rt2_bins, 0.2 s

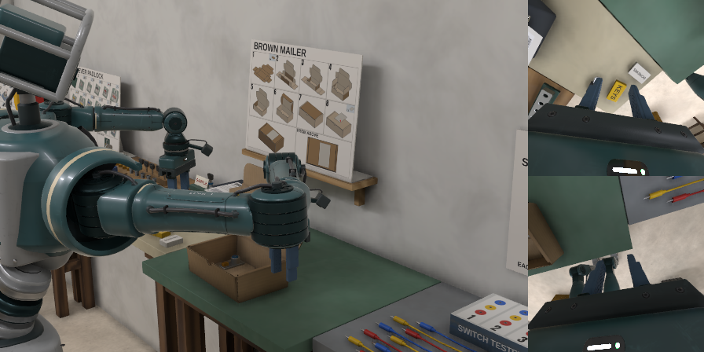R 399 -271 141, 0 0 -100, -6 -100 0, 40. L 536 327 109, 0 -1 -100, -89 -46 0, 48. Base. Camera -481 -1338 768, 59 75 -30, 78 -62 -2

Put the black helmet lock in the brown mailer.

0 128 128 128 128 128 128 163 135 163 126 129 128 91 135 128 128 128
